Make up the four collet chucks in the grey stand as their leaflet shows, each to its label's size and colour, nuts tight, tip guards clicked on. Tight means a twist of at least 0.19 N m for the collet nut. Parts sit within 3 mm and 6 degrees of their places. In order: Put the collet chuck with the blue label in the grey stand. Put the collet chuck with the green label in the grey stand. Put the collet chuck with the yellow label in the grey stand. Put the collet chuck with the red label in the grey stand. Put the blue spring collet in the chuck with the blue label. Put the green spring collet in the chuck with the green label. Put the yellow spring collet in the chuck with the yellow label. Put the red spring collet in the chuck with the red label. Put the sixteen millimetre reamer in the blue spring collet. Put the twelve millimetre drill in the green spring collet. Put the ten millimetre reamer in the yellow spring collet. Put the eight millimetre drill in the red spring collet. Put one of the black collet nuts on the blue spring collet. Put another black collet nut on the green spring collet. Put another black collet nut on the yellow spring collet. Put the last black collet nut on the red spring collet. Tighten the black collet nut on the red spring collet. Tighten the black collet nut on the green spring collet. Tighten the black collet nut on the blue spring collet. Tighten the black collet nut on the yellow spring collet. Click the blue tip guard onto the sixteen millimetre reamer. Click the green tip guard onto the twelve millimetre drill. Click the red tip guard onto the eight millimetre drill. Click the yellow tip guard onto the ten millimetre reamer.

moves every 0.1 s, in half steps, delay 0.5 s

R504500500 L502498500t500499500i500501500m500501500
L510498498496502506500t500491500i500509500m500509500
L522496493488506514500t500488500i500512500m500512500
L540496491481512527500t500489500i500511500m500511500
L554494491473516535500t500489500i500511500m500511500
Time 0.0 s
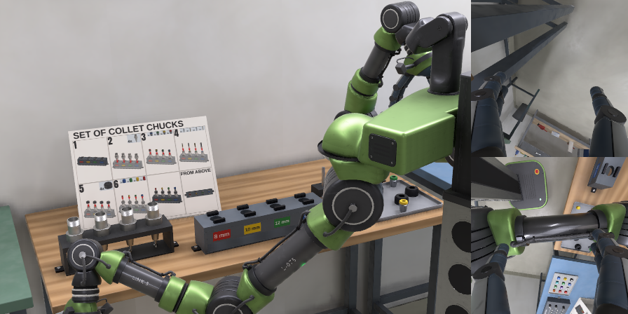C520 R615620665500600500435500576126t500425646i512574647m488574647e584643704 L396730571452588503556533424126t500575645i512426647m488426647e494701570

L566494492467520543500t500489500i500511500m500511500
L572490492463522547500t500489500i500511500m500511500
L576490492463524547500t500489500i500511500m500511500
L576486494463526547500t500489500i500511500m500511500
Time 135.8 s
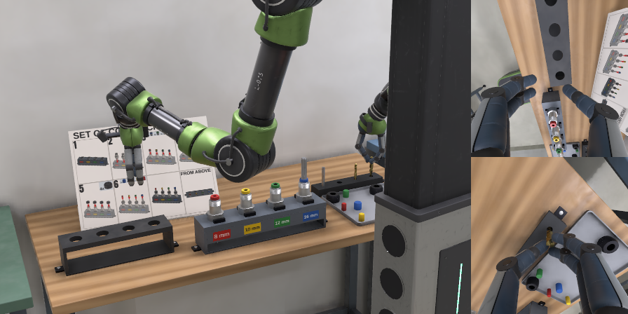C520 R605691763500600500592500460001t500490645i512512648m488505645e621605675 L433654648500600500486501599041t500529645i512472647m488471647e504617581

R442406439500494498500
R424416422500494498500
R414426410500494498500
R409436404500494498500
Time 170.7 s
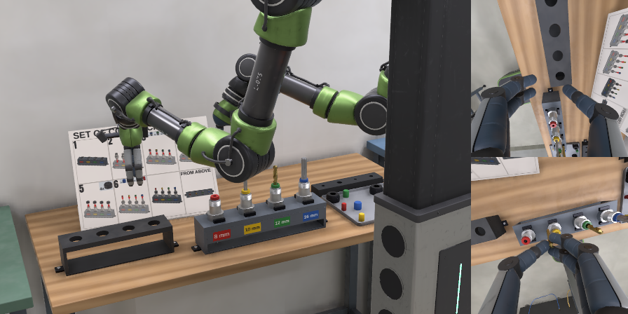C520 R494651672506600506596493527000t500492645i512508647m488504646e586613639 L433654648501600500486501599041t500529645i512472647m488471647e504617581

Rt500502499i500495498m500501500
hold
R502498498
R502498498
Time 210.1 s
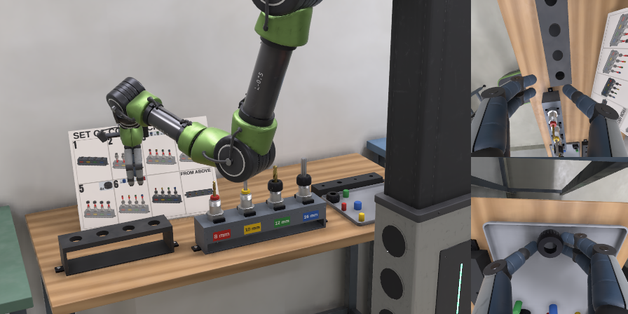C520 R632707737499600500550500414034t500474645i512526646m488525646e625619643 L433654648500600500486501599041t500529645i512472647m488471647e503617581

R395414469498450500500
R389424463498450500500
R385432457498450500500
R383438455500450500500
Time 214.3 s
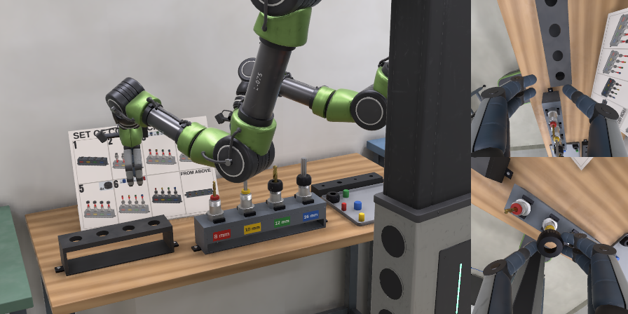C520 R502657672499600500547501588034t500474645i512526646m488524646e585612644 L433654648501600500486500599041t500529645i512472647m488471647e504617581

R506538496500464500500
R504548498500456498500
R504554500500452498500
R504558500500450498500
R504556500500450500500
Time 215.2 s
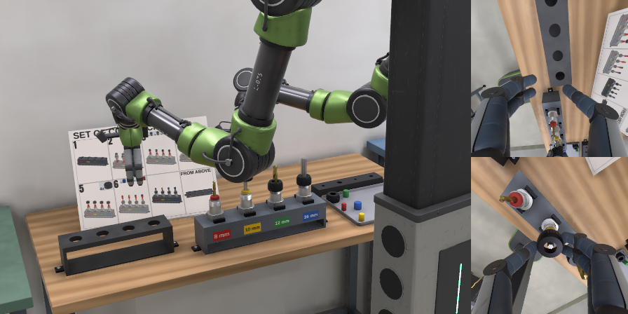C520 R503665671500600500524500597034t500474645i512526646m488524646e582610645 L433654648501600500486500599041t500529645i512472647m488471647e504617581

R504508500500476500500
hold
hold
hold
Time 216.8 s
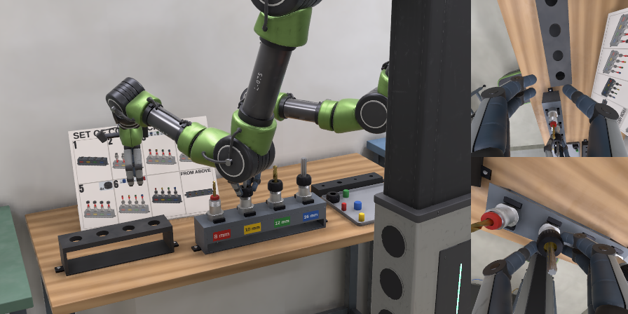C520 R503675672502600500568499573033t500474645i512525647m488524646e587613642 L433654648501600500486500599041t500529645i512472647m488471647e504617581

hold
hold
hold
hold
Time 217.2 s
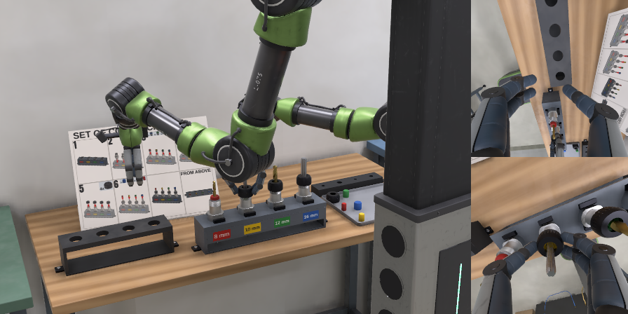C520 R503675671501600499600499506033t500475645i512525647m488524647e596617635 L433654648501600500486500599041t500529645i512472647m488471647e503617581

Rt500507499i500494499m500495499
Rt500501500i500499500m500499500
Rt500499500i500501500m500501500
Rt500497500i500502500m500502500
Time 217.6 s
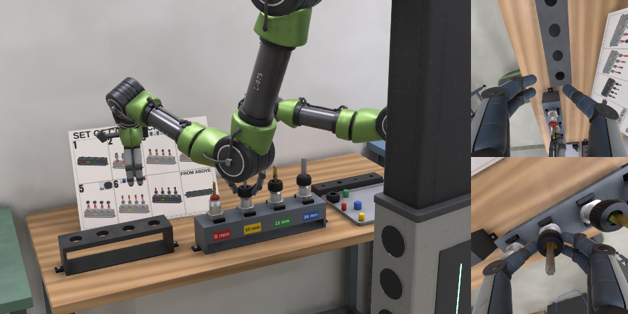C520 R502675672500600500600500500033t500475645i512526647m488524647e598618633 L433654648501600500486500599041t500529645i512472647m488471647e503617581

R504498500t500496500i500503500m500503500
Rt500493500i500507500m500508500
Rt500493500i500507499m500509499
Ri500505499m500506499
Ri500502500m500502500
hold
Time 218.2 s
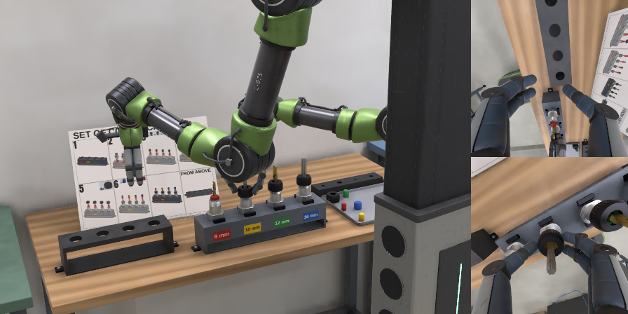C520 R502675672500600500600500500038t500472645i512528647m488527647e598618633 L433654648501600500486500599041t500529645i512472647m488471647e503617581

hold
R502498498i500499500
R502484498
R502458500500498500500
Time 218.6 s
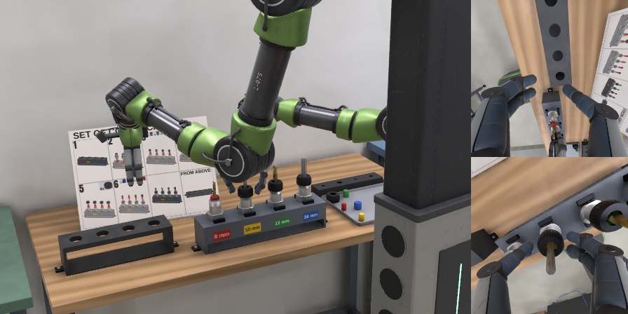C520 R502675672500600500600500500053t500465645i512535647m488535647e598618633 L433654648501600500486500599041t500529645i512472647m488471647e503617581

R502428500500492500500
R504400500500486500500
R514394508500482500500
R531408521500480500500
R555436543500480500500
R582464566500480498500
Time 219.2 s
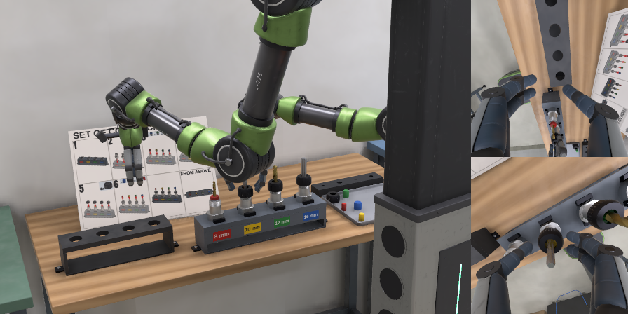C520 R502672672500600500600500500053t500465645i512535647m488535647e598618633 L433654648501600500486500599041t500529645i512472647m488471647e503617581

R602488581498482498500
R610504589500482498500
R612516591500482500500
R610526591500482500500
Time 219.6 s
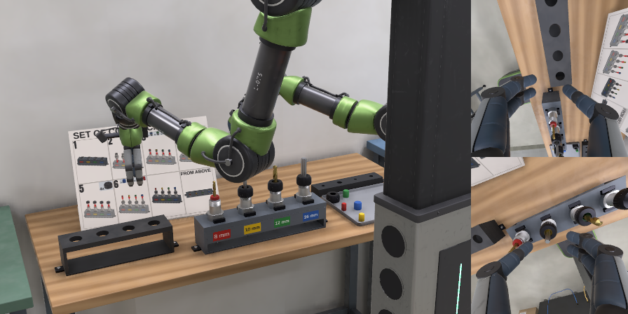C520 R505656674499600500599501510053t500465645i512535647m488535647e597618635 L433654648501600500486500599041t500529645i512472647m488471647e503617581

R610534589500482500500
R608538589500482498500
R608544587500482498500
R606550587500482498500
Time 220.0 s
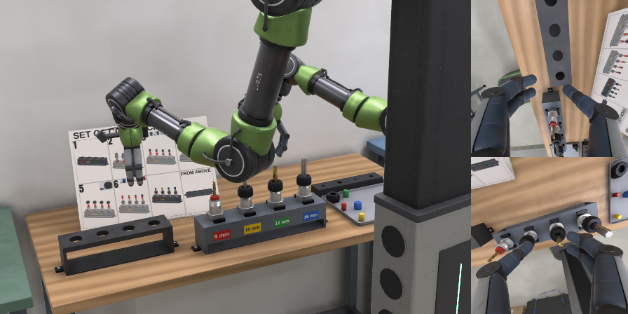C520 R520654687500600500598500521053t500465645i512535647m488535647e602618637 L433654648501600500486500599041t500529645i512472647m488471647e503617581

R604556585500482500500
R602562583502482500500
R598570579502482500500
R594578576502482498500
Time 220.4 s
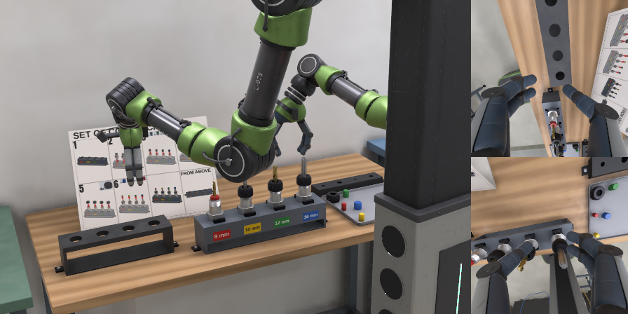C520 R537659701499600500595501531053t500465645i512535647m488535647e607619639 L433654648501600500486500599041t500529645i512472647m488471647e504617581

R584592568500482498500
R572604558500482500500
R555608545500484500500
R535600527502488500500
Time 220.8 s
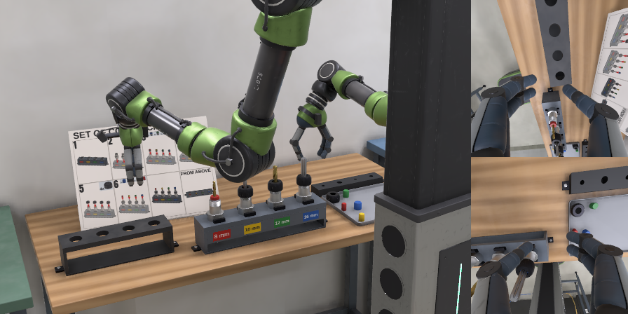C520 R554669716499600500592501540053t500465645i512535647m488535647e609618645 L433654648501600500486500599041t500529645i512472647m488471647e504617581

R518578512502492500500
R508546502
hold
hold
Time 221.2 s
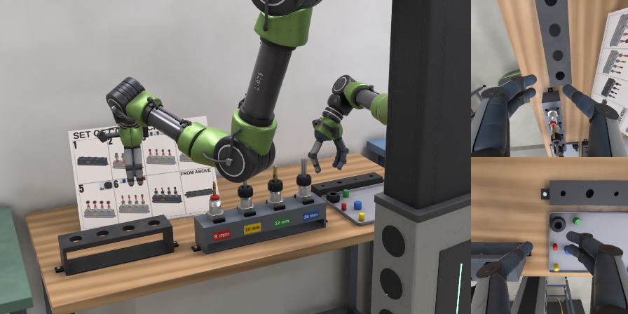C520 R567684727499600499587501549053t500465645i512535647m488535647e610615654 L433654648501600500486500599041t500529645i512472647m488471647e504617581

hold
hold
hold
hold
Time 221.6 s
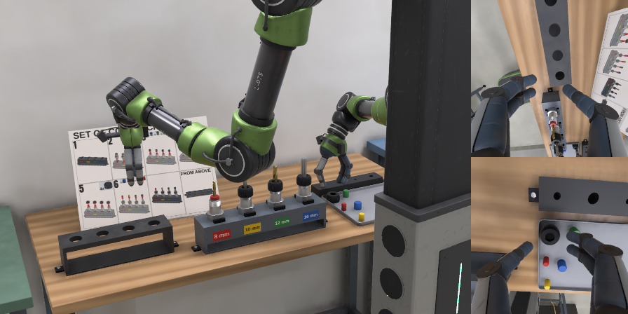C520 R570696730499600499585501553053t500465645i512535647m488535647e609612661 L433654648500600500486501599041t500529645i512472647m488471647e504617581

hold
hold
R500498498
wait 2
R502518494t500501500i500498499m500498499
R502536492500498498500t500506499i500495499m500495499
R502550492t500502500i500498500m500498500
R502550496t500507499i500495499m500495499
R502534498t500498501i500501501m500501501
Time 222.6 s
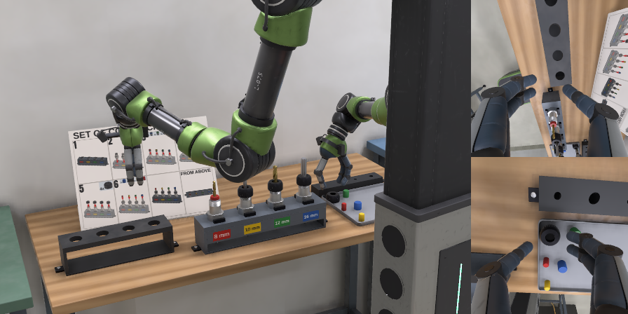C520 R570697729499600500585501553053t500465645i512535647m488535647e609612661 L433654648501600500486500599041t500529645i512472647m488471647e504617581

R502518498
hold
Ri500501500m500501500
hold
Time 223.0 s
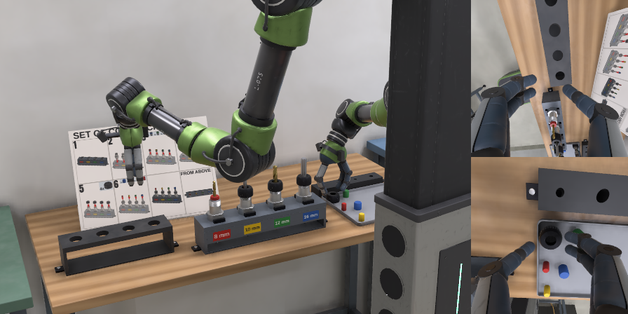C520 R570702729500600500584500554046t500468645i512531646m488532646e608611662 L433654648501600500486500599041t500529645i512472647m488471647e504617581

hold
Rt500505500i500495500m500495500
hold
Rt500505500i500495500m500495500
Rt500505500i500495500m500495500
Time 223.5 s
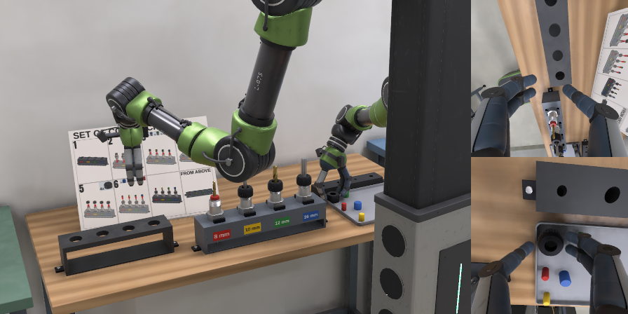C520 R570706729500600500584500554049t500467646i512532647m488533647e608610665 L433654648501600500486500599041t500529645i512472647m488471647e504617581

Rt500505500i500495500m500495500
Rt500505500i500495500m500495500
Rt500503499i500498499m500498499
Rt500506498i500495498m500495498
Rt500511496i500492497m500492497
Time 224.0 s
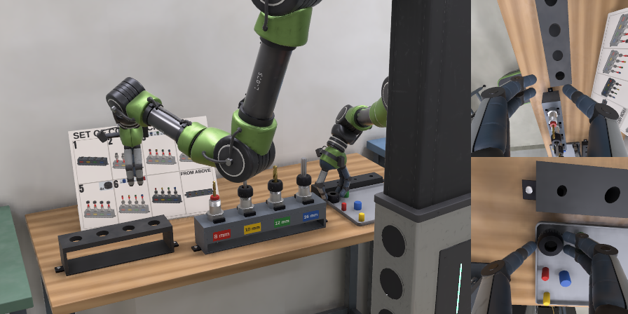C520 R570706729500600500584500554040t500471646i512528647m488528647e608610665 L433654648501600500486501599041t500529645i512472647m488471647e504617581

Ri500491498m500491498
Rt500511497
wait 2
R500468498502498500500
R496434494502492500500
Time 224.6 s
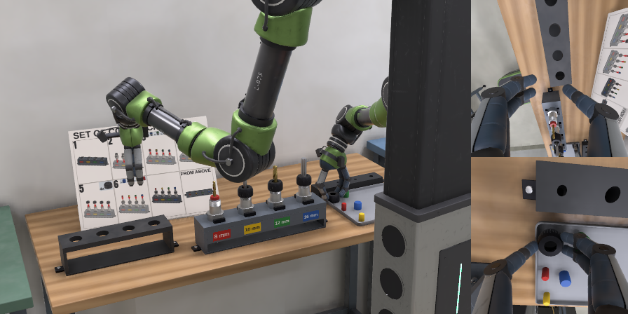C520 R570706729500600500584500554033t500475645i512525646m488525646e608610665 L433654648501600500486501599041t500529645i512472647m488471647e504617581

R480400483500484500500
R461384467500478500500
R439382452500474500500
R422390438500474500500
R410404428498474500500
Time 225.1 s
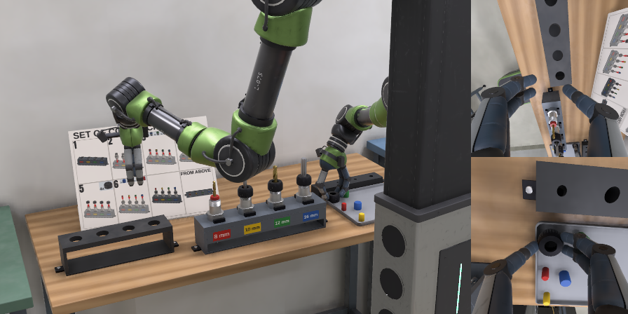C520 R570705729500600500584500554033t500475645i512525647m488526647e608610664 L433654648501600500486501599041t500529645i512472647m488471647e504617581

R402414423498474500500
R396424421498474500500
R394430419498472500500
R392436415498472500500
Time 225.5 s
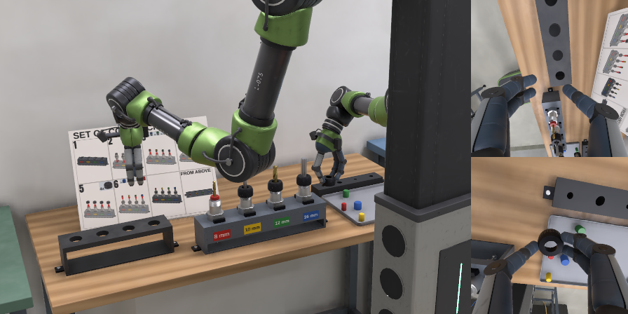C520 R565688725500600501578499562033t500475645i512525647m488526647e608614656 L433654648500600500486501599041t500529645i512472647m488471647e504617581

R390440415500474500500
R388446413500476500500
R388450413500476500500
R388454411498476502500
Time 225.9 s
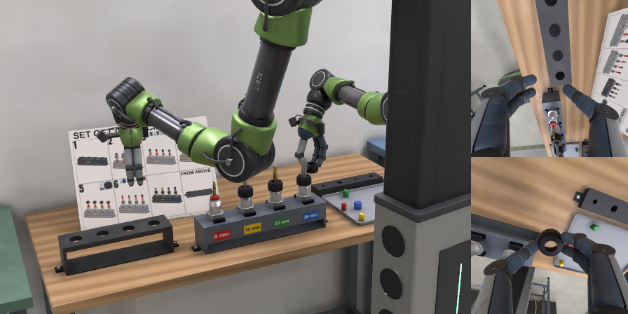C520 R549674713500600501568499573033t500475645i512525647m488526647e604615651 L433654648501600500486501599041t500529645i512472647m488471647e504617581

R386456411498476502500
R386460409498474502500
R386464409500472500500
R384470409500470502500
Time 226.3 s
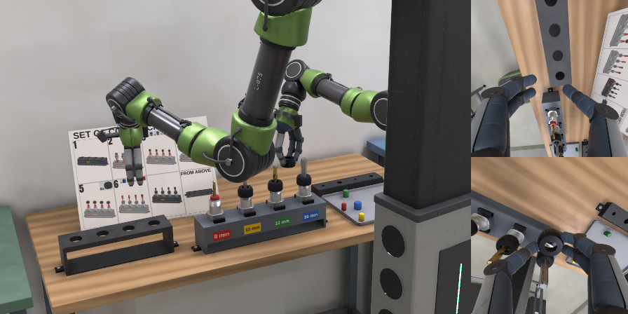C520 R531664700501600501557499582033t500475645i512525647m488525647e598615649 L433654648501600500486501599041t500529645i512472647m488471647e504617581

R384476409500470502500
R388486413498470502500
R396498419498470500500
R420518436498476500500
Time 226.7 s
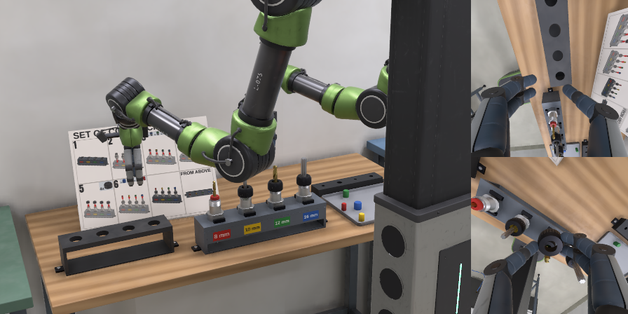C520 R512657686501600500545499589033t500475645i512525647m488525647e588612648 L433654648501600500486501599041t500529645i512472647m488471647e504617581

R449532457500482502500
R477530477500490502500
R494516490500494502500
hold
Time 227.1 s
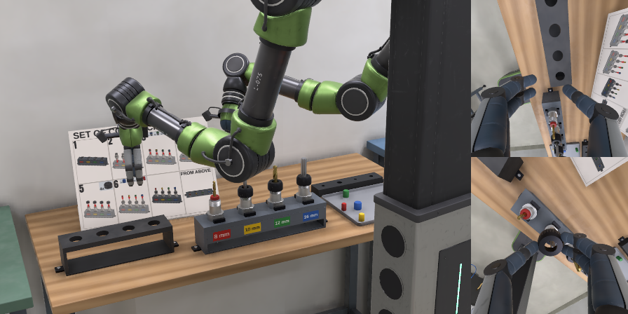C520 R493654671501600501529499596033t500475645i512525647m488525647e574605647 L433654648501600500486501599041t500529645i512472647m488471647e504617581

hold
hold
hold
R502506500500496502500
